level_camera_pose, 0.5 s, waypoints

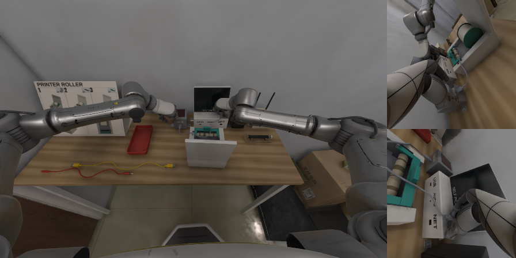R 164 517 571, 21 93 31, -80 -3 60, 5, tips 17 36 121, 19 65 124, 7 48 67, -11 47 60. L -120 483 487, -2 94 34, -100 0 -5, 12, tips 15 -30 134, 16 -70 135, 7 -47 80, -11 -43 72. Base. Head -3 48. Camera 1459, 0 75 67, 100 0 0
R541629393521593531420497560005t500500500i500500500m500500500r500500500 L470621372498594534400500495012t500500500i500500500m500500500r500500500 B500500500 E500500

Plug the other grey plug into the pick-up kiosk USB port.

R541629393521593531420497560018t498491501i498510499m500498508r500497508 Li500499500r500501500
